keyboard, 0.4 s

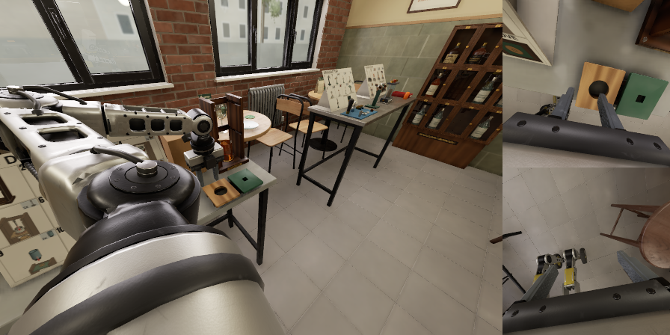R 397 264 -207, 0 100 0, 50 0 -87, 110. L -147 372 452, -3 100 4, 79 0 61, 44. Base. Head 60 35. Camera 467, 0 58 82, 100 0 0

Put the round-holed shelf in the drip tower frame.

L> a3 f30 s5 k1 l1
